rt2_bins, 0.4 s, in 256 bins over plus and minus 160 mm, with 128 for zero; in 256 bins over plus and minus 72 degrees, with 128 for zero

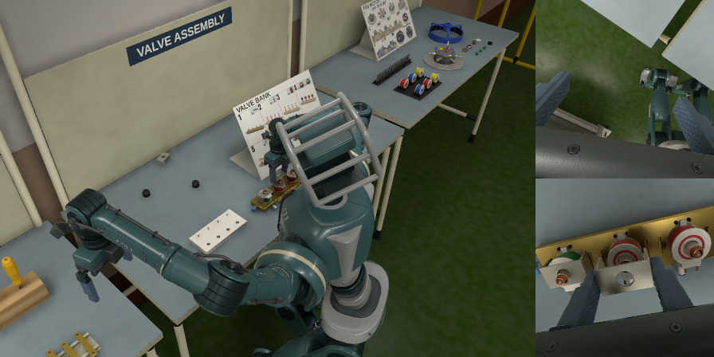R 297 -335 906, 0 0 -100, -33 -94 0, 52. L 395 427 1188, 0 0 -100, 0 -100 0, 110. Base. Camera -177 885 2039, 29 -69 -66, -92 -39 0

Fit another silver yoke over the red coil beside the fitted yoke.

0 127 128 121 128 128 127 145 128 128 128 128 128 128 0 128 128 128
